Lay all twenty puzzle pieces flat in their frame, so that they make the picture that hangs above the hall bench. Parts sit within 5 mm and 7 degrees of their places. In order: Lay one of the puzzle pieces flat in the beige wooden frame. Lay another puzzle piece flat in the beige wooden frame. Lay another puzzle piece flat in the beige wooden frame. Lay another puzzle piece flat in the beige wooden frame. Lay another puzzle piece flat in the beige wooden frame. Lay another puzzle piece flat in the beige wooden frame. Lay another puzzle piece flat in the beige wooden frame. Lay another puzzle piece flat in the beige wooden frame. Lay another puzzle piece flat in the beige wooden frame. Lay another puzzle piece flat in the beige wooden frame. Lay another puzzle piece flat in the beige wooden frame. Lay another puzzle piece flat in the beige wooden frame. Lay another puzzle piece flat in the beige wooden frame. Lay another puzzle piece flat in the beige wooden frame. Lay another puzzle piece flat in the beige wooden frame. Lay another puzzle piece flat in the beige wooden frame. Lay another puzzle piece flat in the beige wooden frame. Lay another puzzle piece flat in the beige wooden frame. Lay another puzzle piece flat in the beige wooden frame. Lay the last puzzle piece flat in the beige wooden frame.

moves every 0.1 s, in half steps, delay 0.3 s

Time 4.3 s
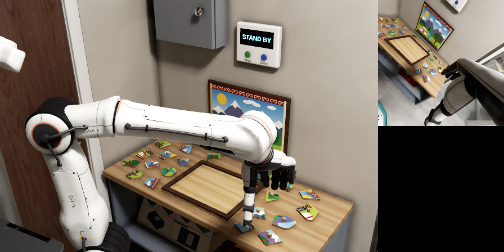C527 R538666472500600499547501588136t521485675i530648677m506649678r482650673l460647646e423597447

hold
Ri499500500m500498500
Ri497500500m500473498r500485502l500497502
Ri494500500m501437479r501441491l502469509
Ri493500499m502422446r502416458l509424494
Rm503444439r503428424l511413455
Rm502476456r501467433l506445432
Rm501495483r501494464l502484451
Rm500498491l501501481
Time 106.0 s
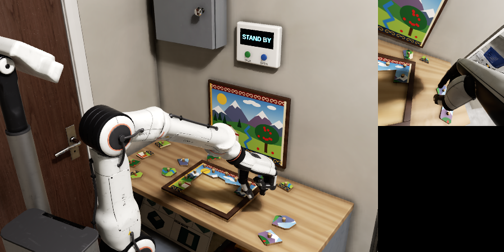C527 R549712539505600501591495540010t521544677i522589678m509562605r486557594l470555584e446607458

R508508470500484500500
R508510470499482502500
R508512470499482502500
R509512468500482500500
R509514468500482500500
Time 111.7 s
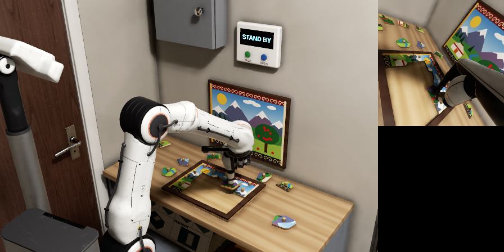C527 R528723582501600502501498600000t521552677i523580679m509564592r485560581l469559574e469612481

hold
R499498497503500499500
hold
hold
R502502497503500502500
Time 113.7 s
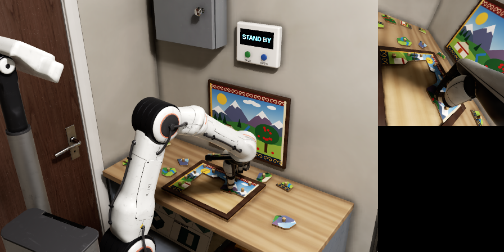C527 R529730584499600507499493600000t522552677i523580679m509564592r485560581l469559574e473614484

R499498497t500498500i500503500
R499496497t500494500i499506500m500499502r500499502l500499502
R499488497t500493500i499507500m500497505l501498505
R499480502500498500500t500496500m500499505r500498509l500499505
R495468518499488493500l500500505
R487460539501476487500m500498506r500499506l500500504
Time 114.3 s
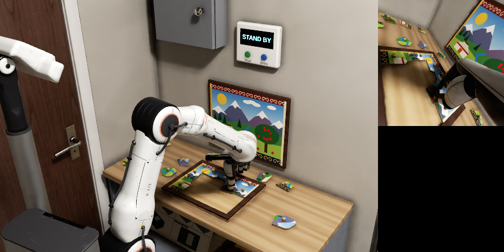C527 R529729584499600507499493600008t522545677i522587678m509563594r486559583l469558576e473614484

R478462572503462479500r500500503
R473470602505448471500i500499500m500498505r500500503l501500502
R469480618510440466500m499501503l501499502
R469488618515440469500
R469498620518440471500m500501502r500500501
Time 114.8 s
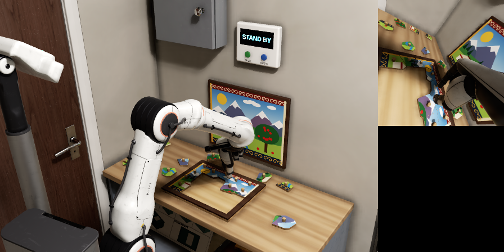C527 R525720600513599510469494595009t522544677i522590679m509559602r486557592l469557582e473616489

R472508615522440473500m500501502l501499501
R473516609526440478500m500501502
R477520602528442483500
R485520581524452486500
R492520555519464490500
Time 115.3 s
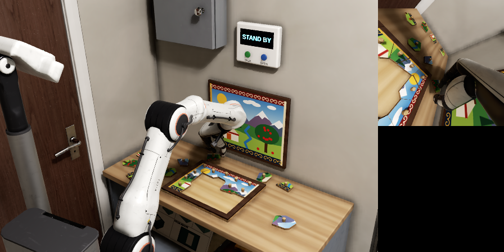C527 R516720633526589537421497561009t522544677i522589679m509561605r486557594l470556584e479628509

R497518526514480496500
R502518505
R502510497
hold
R501498498
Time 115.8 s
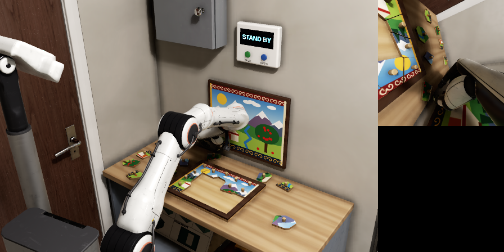C527 R513725647519581555407498536010t522544677i522589679m509562606r486557594l470555584e485640519

hold
R501500498
R502514497
R503526495t500504500i500495500
R500530496t500506500i501493500
R499522497i501493500
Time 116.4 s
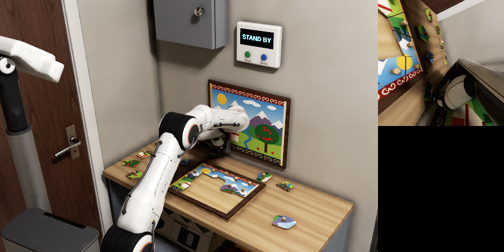C527 R514727647519581555407497537010t522544677i522589679m509562606r486557594l470555584e485641520

R499514497t500505500i501493500
R500506496t499505500i500493500
Rt500505500i500498499
Rt501503499i501494498
Rt502506498i502491497m500500497r500500497l500500498
